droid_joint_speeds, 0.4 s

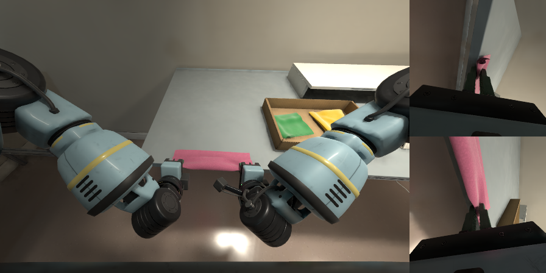R joints 131 19 -134 138 22 -97 48, 451 -125 11, 83 -5 -56, 56 -3 83, 9. L joints 134 13 -134 134 -158 90 47, 463 82 12, 83 -6 -56, 56 -3 83, 10. Torso joints 343. Base. Head 0 49. Camera 213 0 441, 66 0 -75, 0 -100 0

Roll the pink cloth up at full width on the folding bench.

[0.02, 0.02, 0.03, 0.01, 0.07, 0.05, -0.03, 0.98, 0.03, 0.02, 0.04, 0.01, 0.09, -0.06, -0.05, 0.98, 0.000, 0.000, 0.000, 0.000, 0.00, 0.00]
